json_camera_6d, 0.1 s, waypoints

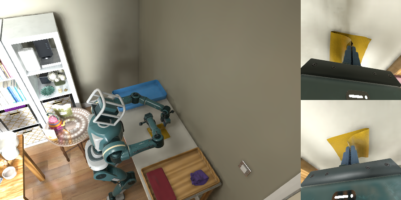R 16 269 1928, 15 60 78, -41 -68 60, 3. L 136 236 1968, -2 71 70, 42 64 -64, 2. Base. Camera 2451, 4 -68 -73
{"right": {"position": [0.016, 0.269, 1.928], "rotation": [-0.898, 0.415, -0.148, -0.414, -0.682, 0.603], "gripper": 0.003}, "left": {"position": [0.136, 0.236, 1.968], "rotation": [0.908, -0.278, 0.313, 0.418, 0.643, -0.642], "gripper": 0.002}, "base": [0.000, 0.000, 0.000]}

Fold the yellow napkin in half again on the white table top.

{"right": {"position": [0.016, 0.269, 1.929], "rotation": [-0.898, 0.415, -0.148, -0.414, -0.681, 0.604], "gripper": 0.000}, "left": {"position": [0.136, 0.235, 1.969], "rotation": [0.908, -0.278, 0.314, 0.419, 0.642, -0.642], "gripper": 0.000}, "base": [0.000, -0.010, 0.000]}
